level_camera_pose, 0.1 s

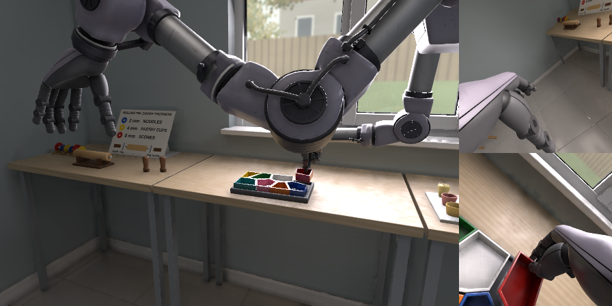R 312 352 1180, -3 100 -6, 30 7 95, 0, tips 15 41 124, 21 55 125, 5 53 124, -12 42 56, -28 39 51. L -256 77 530, 0 100 0, 88 0 -47, 96, tips 15 12 123, 26 -105 124, 5 -106 125, -16 -106 122, -40 -102 103. Base. Camera 429, 0 23 97, 100 1 0
R578588545497600494530507595000t500500500i500500500m500500500r500500500l500500500 L436519382500600500588500453096t500500500i500500500m500500500r500500500l500500500 B500500500

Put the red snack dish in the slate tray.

Rt504526487i499485493m500489494r500501500l500501499 L436519383
